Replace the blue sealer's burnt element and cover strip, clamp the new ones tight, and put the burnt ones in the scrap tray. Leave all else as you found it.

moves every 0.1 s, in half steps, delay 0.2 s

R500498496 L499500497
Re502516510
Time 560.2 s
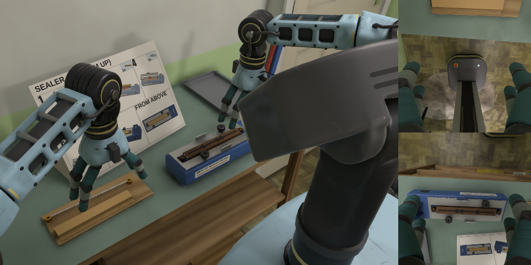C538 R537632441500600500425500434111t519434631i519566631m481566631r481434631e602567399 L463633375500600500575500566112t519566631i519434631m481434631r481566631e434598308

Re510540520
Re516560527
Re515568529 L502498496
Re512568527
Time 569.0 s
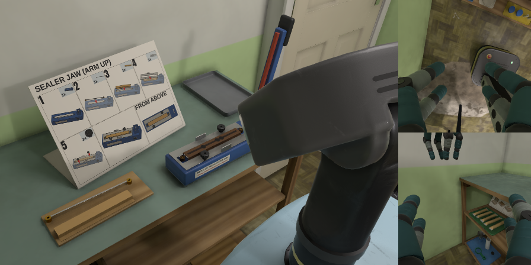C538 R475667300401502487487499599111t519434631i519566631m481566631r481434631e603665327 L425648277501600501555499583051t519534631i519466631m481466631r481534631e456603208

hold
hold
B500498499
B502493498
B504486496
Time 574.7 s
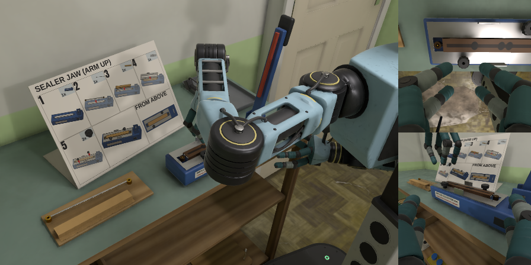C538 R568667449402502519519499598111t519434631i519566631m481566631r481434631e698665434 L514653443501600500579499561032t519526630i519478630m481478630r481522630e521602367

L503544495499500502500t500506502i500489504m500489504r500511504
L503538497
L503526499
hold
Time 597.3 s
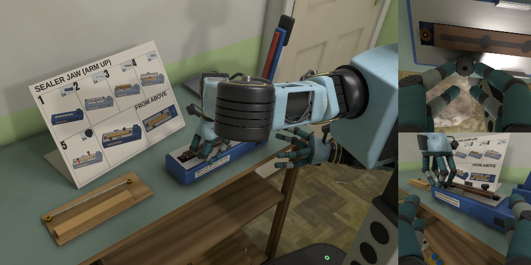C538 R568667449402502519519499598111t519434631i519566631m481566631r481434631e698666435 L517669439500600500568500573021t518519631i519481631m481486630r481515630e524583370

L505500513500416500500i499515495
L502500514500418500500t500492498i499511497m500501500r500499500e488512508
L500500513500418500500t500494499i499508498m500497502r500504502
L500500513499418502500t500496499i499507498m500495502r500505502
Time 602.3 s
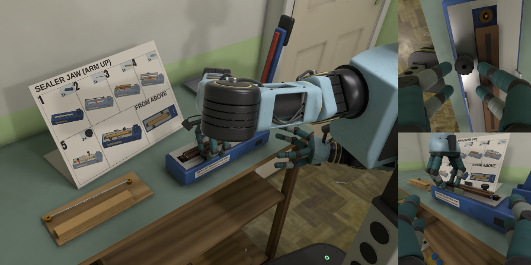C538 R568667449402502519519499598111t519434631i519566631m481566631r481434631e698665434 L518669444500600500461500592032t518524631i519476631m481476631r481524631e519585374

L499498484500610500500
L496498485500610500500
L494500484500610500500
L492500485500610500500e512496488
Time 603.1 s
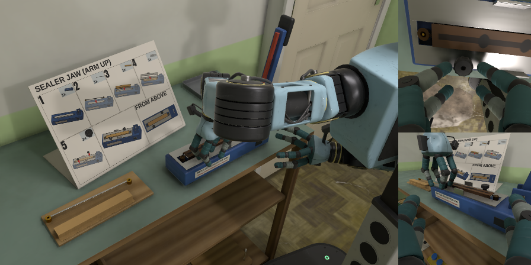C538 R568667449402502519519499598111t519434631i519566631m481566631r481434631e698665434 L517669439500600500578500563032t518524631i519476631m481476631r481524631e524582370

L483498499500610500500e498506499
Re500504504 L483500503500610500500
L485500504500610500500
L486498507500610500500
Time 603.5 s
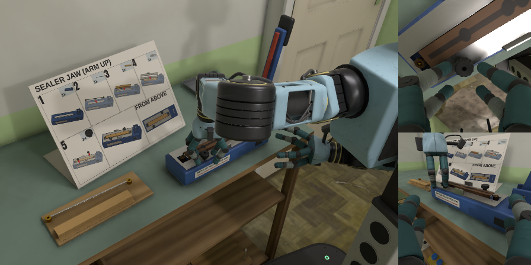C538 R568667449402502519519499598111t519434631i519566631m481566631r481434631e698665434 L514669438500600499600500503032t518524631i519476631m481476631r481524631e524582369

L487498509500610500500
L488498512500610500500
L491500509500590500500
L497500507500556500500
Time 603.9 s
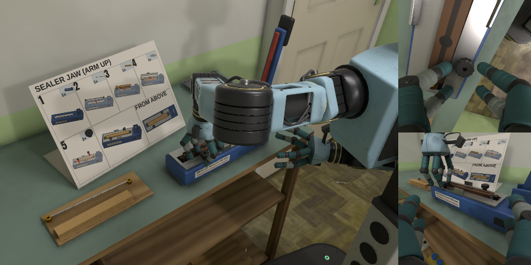C538 R568667449402502519519499598111t519434631i519566631m481566631r481434631e698665434 L511669439500600500581500442032t518524631i519476631m481476631r481524631e523584370

hold
hold
hold
hold
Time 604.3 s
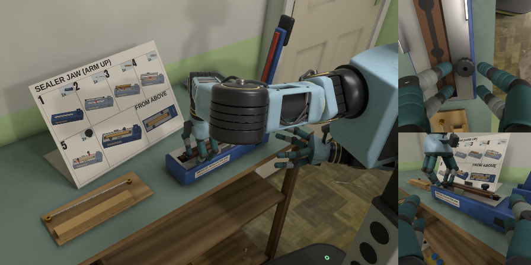C538 R568667449402502519519499598111t519434631i519566631m481566631r481434631e698665434 L510669440500600500552499414032t518524631i519476631m481476631r481524631e522585371

L501498498
L502496496t500494500i500505500m500505500r500495500
hold
Lt500494500i500505500m500505500r500495500
Lt500496500i500502500m500505500r500495500
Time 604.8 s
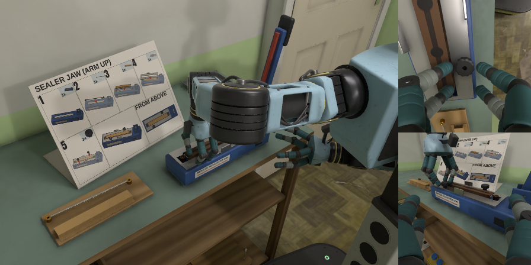C538 R568667449402502519519499598111t519434631i519566631m481566631r481434631e698665434 L510668440500600500551500414027t518521631i519478631m481478631r481522631e522584371

Lt500496498i500506498m500505498r500495498
Lt500490496i500516494m500513495r500487495
Lt500485493i500524490m500520491r500480491
Lt500484493i500525489m500518491r500482491
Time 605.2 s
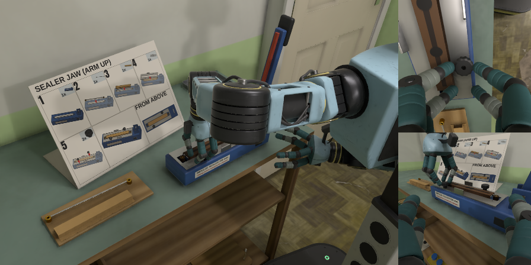C538 R568667449402502519519499598111t519434631i519566631m481566631r481434631e698665434 L510668440500600500551500414022t518518631i519479631m481484630r481516630e523584370

L502498501500496500500t500483493i500525489m500513494r500487494
L505498498500472500500i500525489m500510495
L507498494500444500500r500490496
L510498492500424500500
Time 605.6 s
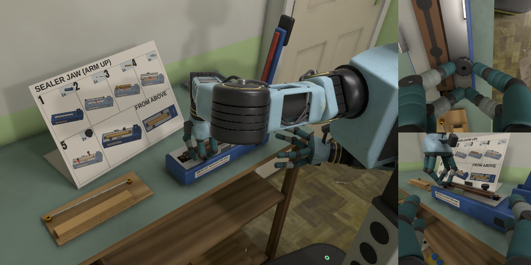C538 R568667449402502519519499598111t519434631i519566631m481566631r481434631e698665434 L510669440500600500553500415019t518516630i519481631m481495626r481506626e523584370

L512498492500416500500e508496493
L514498493500414500500
L515498496500414500500t500485494i500523490m500509496r500492496
L515498496500414500500
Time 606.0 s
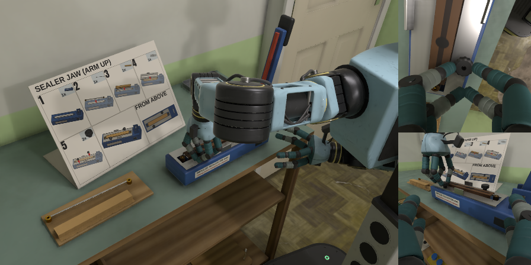C538 R568667449402502519519499598111t519434631i519566631m481566631r481434631e698665434 L511668438500600500583500445019t518516630i519481631m481494626r481506627e524583370

L514498498500416500500t500486495i500522491m500508496r500493496
L515498500500416500500
L515498500500414500500i500521492m500507497r500494497e501502498
Re498504504 L516498503500414500500t501487495
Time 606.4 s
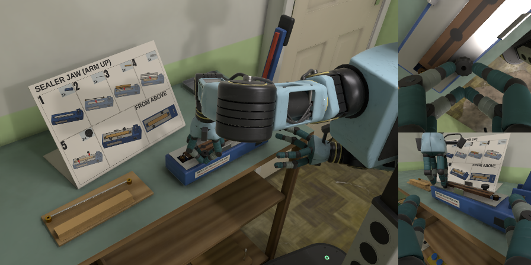C538 R568667449402502519519499598111t519434631i519566631m481566631r481434631e698665434 L513668438500600500600500492019t518517630i519481631m481494627r481506627e525582369

L516498503500414500500
L515498505500414500500
L515498507500414500500i500520492m500506497r500495497
L514498509500414500500t500488496r500495498
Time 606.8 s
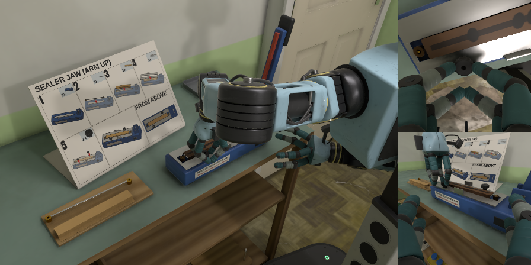C538 R568667449402502519519499598111t519434631i519566631m481566631r481434631e698665434 L516668438500600500591500541019t519517631i519481631m481494627r481506627e525583369

L513498510500414500500m500505498
L511498510500414500500
L510498511500414500500
L508498512500414500500i500518493m500504498r500496498
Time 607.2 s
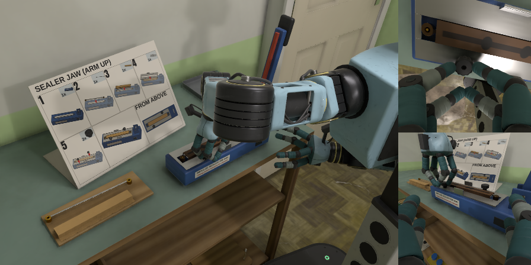C538 R568667449402502519519499598111t519434631i519566631m481566631r481434631e698665434 L518668440500600500560500580019t519517631i519481631m481494627r481506627e524583370

L506498511500414500500t499489496
L505498513500414500500i500517494m500503499r500497499
L503498512500414500500i500516494r500498499e488512508
Re498500499 L503498512500414500500t500490497m500502499
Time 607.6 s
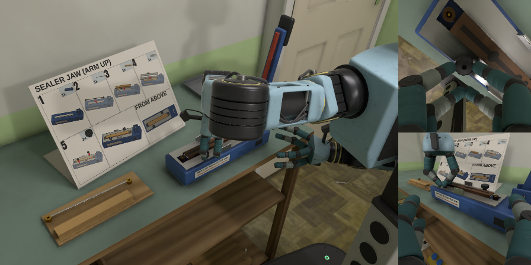C538 R568667449402502519519499598111t519434631i519566631m481566631r481434631e698665434 L518668442500600500513500599019t519517631i519481631m481494627r481507627e522583371

L500498513500414500500
L499498513499414502500
L497498512499414502500
L497498512500416500500t500490497i500514495m500501499r500499499
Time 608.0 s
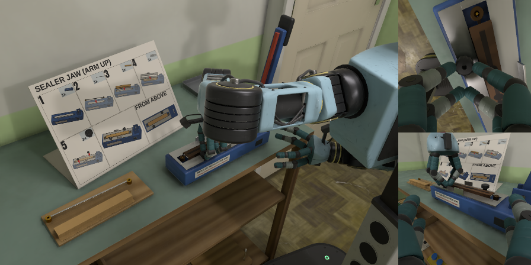C538 R568667449402502519519499598111t519434631i519566631m481566631r481434631e698665434 L518668444500600500463500593020t519517631i519482631m481494627r481507627e520585373

L492498512500414500500r500499500
L491498509500414500500i500513496
L491498509500414500500m500501500
L490498507500414500500
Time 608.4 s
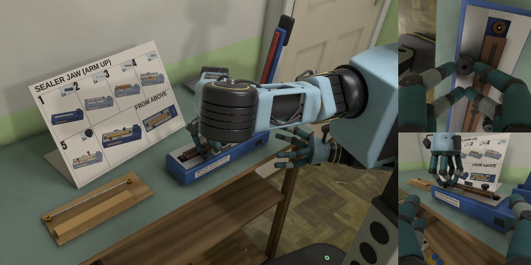C538 R568667449402502519519499598111t519434631i519566631m481566631r481434631e698665434 L517668446500600500423500564020t519518631i519482631m481493627r481507627e519586374

L489498504500414500500
L489498504500414500500t500491497i501512496m500499500r500501500
L490498502499414502500t500492497i501511496r500502500e498506499
L489498499499414502500t500493498i501510497m500498501
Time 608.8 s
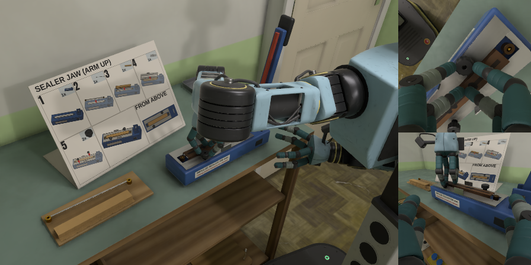C538 R568667449402502519519499598111t519434631i519566631m481566631r481434631e698665434 L514668447500600500402500519020t519518631i519482631m481493628r481507628e518587375

L490498498500414500500m500499500
L491498496500414500500t500489497i501514495m500503499r500497499
L492498494500414500500t500488496i501516494m500505498r500495498
L492498494500414500500i501515494
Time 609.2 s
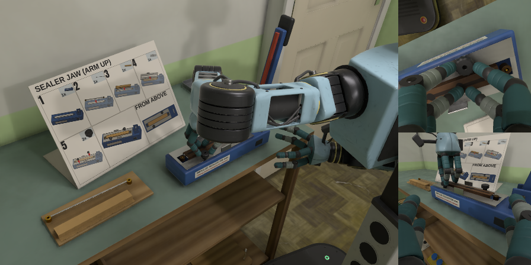C538 R568667449402502519519499598111t519434631i519566631m481566631r481434631e698665434 L512668447500600500405500469020t518518631i519482631m481492628r481509628e518587375

L493498492500418500500t500489496i501513495m500502499r500498499
L496498494500442500500t500490497i501512496m500500499r500499500
Lt500491497i501510496m500499500r500501500
Li501510496
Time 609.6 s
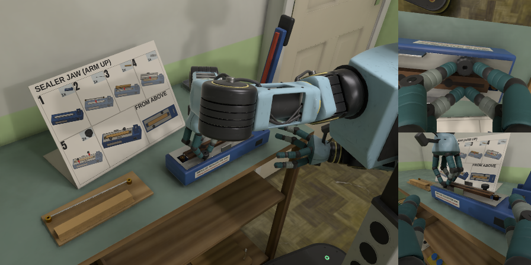C538 R568667449402502519519499598111t519434631i519566631m481566631r481434631e698665434 L510668446500600500431500428020t518518631i519482631m481493627r481507627e518586375

Li501511496
Lt500489496i501513495m500502499r500498499
Lt500488496i501515495m500504499r500496499
Li501516494
Lm500504499r500496499
Li501515494m500503499r500497499
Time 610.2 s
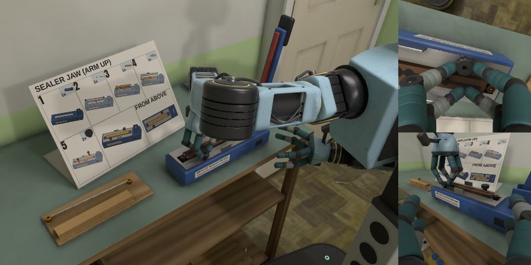C538 R568667449402502519519499598111t519434631i519566631m481566631r481434631e698665434 L510668445500600500437500422019t518518631i519482631m481494627r481507627e519586375

Lt501490496i500513495m500501499r500499499
Lt501491497i500511496m500499500r500501500
Lt500492498i500510497m500498501r500502501
L504496502t500491497i500512496m500501500r500499500
L504494502t500488496i500514495m500503499r500497499
Lt500489496
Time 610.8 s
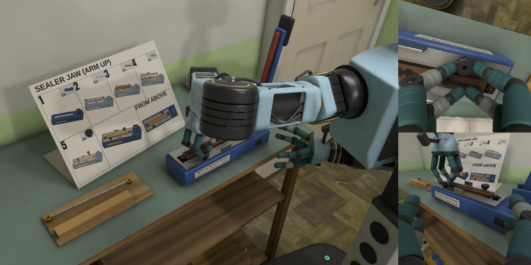C538 R568667449402502519519499598111t519434631i519566631m481566631r481434631e698665434 L510668445500600500437500422020t518518631i519482631m481492628r481508628e519586375

Li500512495m500501499r500499499
Lt500491497i500511496m500499500r500501500
Li500510496
hold
Lt500490497i500512496m500502500r500498500
Lt500489496i500514495m500503499r500497499
Lt500488496
Lt500489496i500513495m500501499r500499499
Lt500490497i500511496m500500499r500500499
L502498501t501491497i500510496m500499500r500501500
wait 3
L502498501
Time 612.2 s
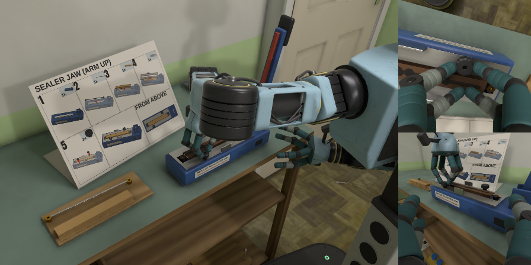C538 R568667449402502519519499598111t519434631i519566631m481566631r481434631e698665434 L510668445500600500437500422020t519518631i519482631m481492627r481508627e519585375

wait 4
Lt500496499i500505499
Lt500501500i500499500
Lt500503500i500498500m500497500r500503500
Lt500504500i500496500m500495501r500505501
Lt500506500i500494500m500490502r500510502
Lt500504500i500496500m500489503r500511503
Lt500502500i500498500m500490503r500510503
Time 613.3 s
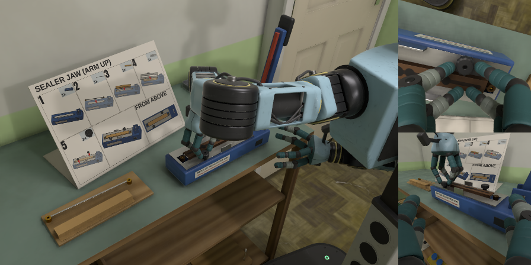C538 R568667449402502519519499598111t519434631i519566631m481566631r481434631e698665434 L510668445500600500437500422025t519521631i519480631m481490628r481510628e519586375

Lm500492502r500507502
L505500503500522500500r500505501
L510502507500556500500
L514502509500586500500m500498500
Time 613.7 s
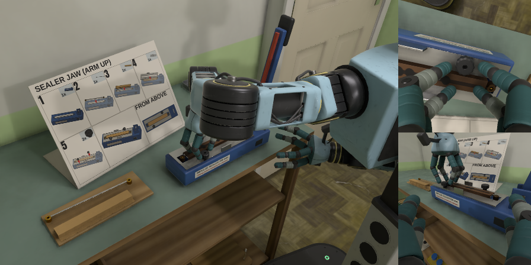C538 R568667449402502519519499598111t519434631i519566631m481566631r481434631e698665434 L510668445500600500437500422033t519525631i519476631m481479631r481521631e519586375

L515500509500600500500
L518500508500606500500
L520498505500606500500
L519498502500606500500
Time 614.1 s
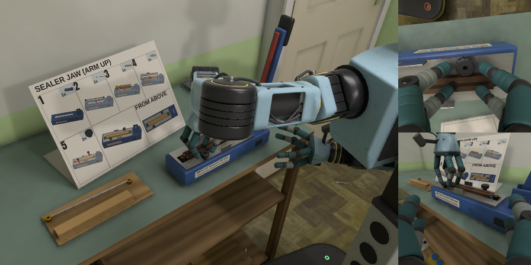C538 R568667449402502519519499598111t519434631i519566631m481566631r481434631e698665434 L512668446500600500411500454033t519525631i519476631m481476631r481524631e518586376

L520498500500606500500e502504496
Re500500500 L519498498500608500500
L518498495500608500500
L515498492500606500500
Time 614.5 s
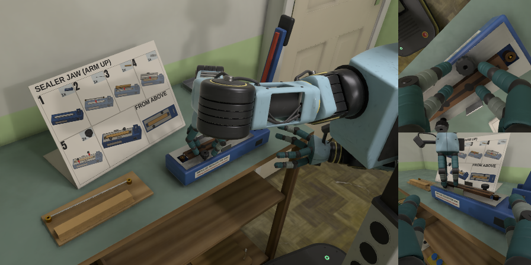C538 R568667449402502519519499598111t519434631i519566631m481566631r481434631e698665435 L515668447500600499401500515033t519525631i519476631m481476631r481524631e517586376

L515500487500606500500
L514500484501606498500e513494486
L512498484501608498500
L509498485500608500500
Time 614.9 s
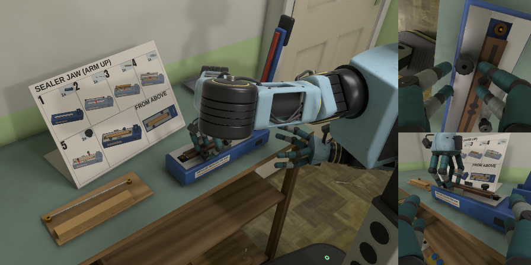C538 R568667449402502519519499598111t519434631i519566631m481566631r481434631e698665434 L517668445500600500435500576033t519525631i519476631m481476631r481524631e519585375

L508498484500608500500
L503500484500606500500
L500500485500606500500
L499498484500606500500e513494486
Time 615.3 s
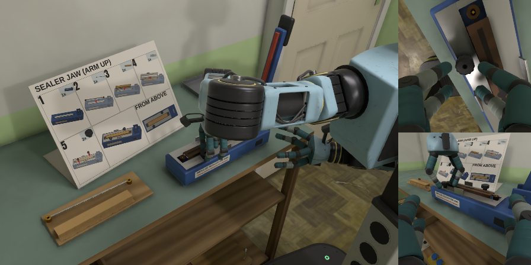C538 R568667449402502519519499598111t519434631i519566631m481566631r481434631e698665434 L519668443500600500485500599033t519525631i519476631m481476631r481524631e521584373

L494498484500608500500
L492498485500608500500
L491500487500606500500
L489500490500606500500
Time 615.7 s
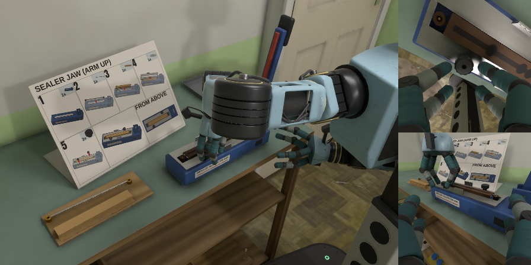C538 R568667449402502519519499598111t519434631i519566631m481566631r481434631e698665434 L518668440500600500546500589033t519525631i519476631m481476631r481524631e523582371

L488500492500606500500e507502494
L485500495500608500500
L484500497500608500500
L485498500500608500500
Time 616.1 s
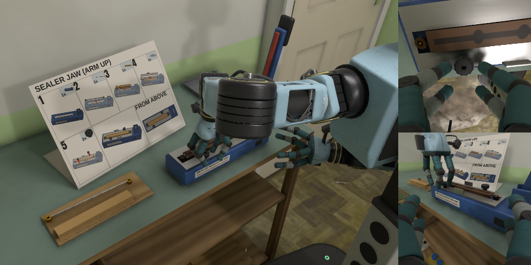C538 R568667449402502519519499598111t519434631i519566631m481566631r481434631e698665434 L516668438500600500589500545033t519525631i519476631m481476631r481524631e525581370

L486498502500606500500
L485498504500606500500
L486498507500606500500e492512503
L487500509500608500500
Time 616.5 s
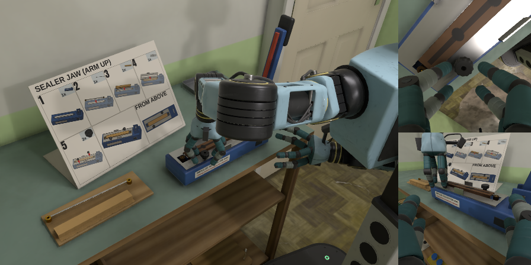C538 R568667449402502519519499598111t519434631i519566631m481566631r481434631e698665434 L513668438500600500599500483033t519525631i519476631m481476631r481524631e525582369

L488500512500608500500
L491500509500586500500
L497498505500550500500
L501498503
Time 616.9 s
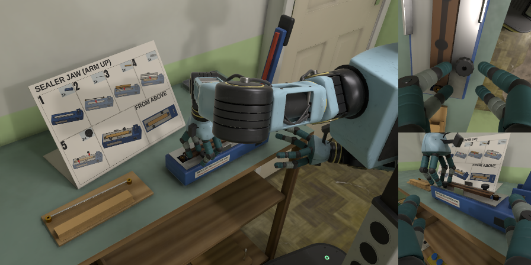C538 R568667449402502519519499598111t519434631i519566631m481566631r481434631e698665434 L510668439500600500569500428033t519525631i519476631m481476631r481524631e523583370

hold
hold
Lt500498500i500501500m500501500r500499500
Lt500494500i500505500m500505500r500495500
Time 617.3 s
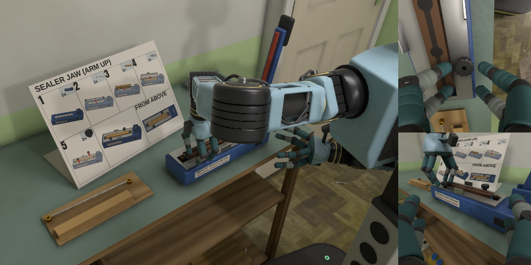C538 R568667449402502519519499598111t519434631i519566631m481566631r481434631e698665434 L510668440500600500552500415033t519525631i519476631m481476631r481524631e523584371

hold
Lt500494500i500505500m500505500r500495500
Li500505500m500505500r500495500
Lt500497499i500504499m500503499r500497499
Lt500491496i500513495m500511496r500489496
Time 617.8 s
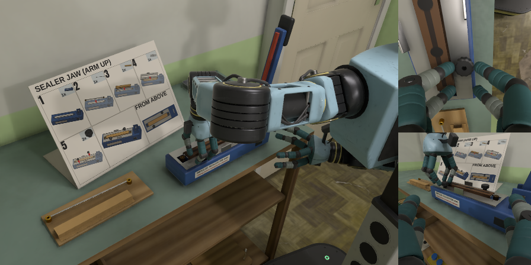C538 R568667449402502519519499598111t519434631i519566631m481566631r481434631e698665434 L510668440500600500552500415023t519519632i519480631m481480631r481519631e523584371

Lt500486494i500522491m500519492r500481492
Lt500485493i500523489m500519491r500481491
L503498497500484500500t500484493i500525489m500515493r500485493
L507498494500456500500t500485494i500524489m500510495r500490495
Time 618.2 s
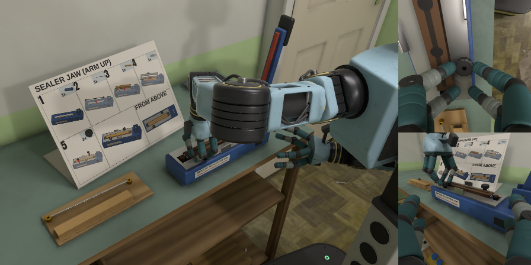C538 R568667449402502519519499598111t519434631i519566631m481566631r481434631e698665434 L510668440500600500552500415019t519516631i519482631m481493627r481506627e523584371

L510498492500432500500i500523490m500509496r500491496
L512498492499420502500t500486495m500508496e508496493
L512498492500416500500i500522491r500492496
L514498493500414500500m500507496
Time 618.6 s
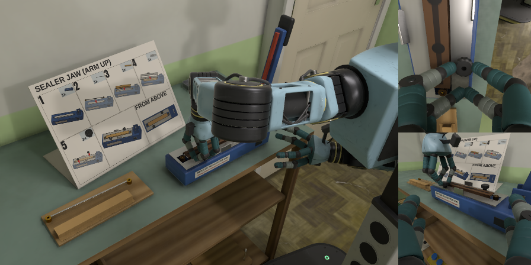C538 R568667449402502519519499598111t519434631i519566631m481566631r481434631e698665434 L510668439500600500568500427018t519516630i519482631m481494626r481506626e523583370

L514498493500414500500t500487495i500521492m500507497r500493497
L515498496500414500500t500488496i500520493m500506498r500494498
L516498499500414500500i500519493m500505498r500495498
L516498499500414500500t500489496i500518493m500504498r500496498
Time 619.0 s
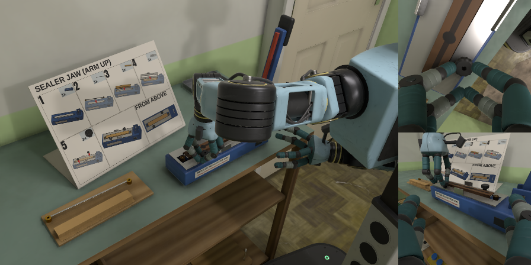C538 R568667449402502519519499598111t519434631i519566631m481566631r481434631e698665434 L512668438500600500595500469018t519516630i519482631m481494627r481506627e525582369

L517498501500414500500t500490497i500517494m500503499r500497499e500504500
L516500503500416500500t500492498i500515495m500501500r500499500
L516500503500416500500t500493498i500513495m500499500r500501500
L515500505500414500500t500494498i500512496m500498500r500502500
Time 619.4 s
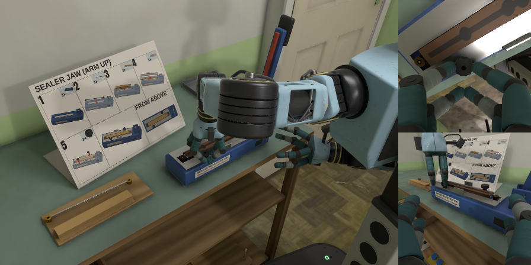C538 R568667449402502519519499598111t519434631i519566631m481566631r481434631e698665434 L515668438500600500598500519019t519516631i519481631m481493627r481506627e525581369

L515500507500414500500t500495498i500509497m500497501r500504501
L514500509500414500500t500496499i500508498m500496502r500504502
L513500510500414500500t500494498i500510497m500499501r500501501
L513500510498414499500t500491497i500515495m500504498r500496498
